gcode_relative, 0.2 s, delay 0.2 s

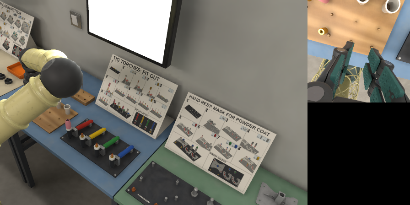R 564 -53 149, -1 -1 -100, 0 -100 1, 29. Base. Camera 21 -1010 1026, 66 39 -64, 57 -81 10

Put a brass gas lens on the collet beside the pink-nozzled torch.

G91 G1 X0.9 Y37.4 Z-10.5
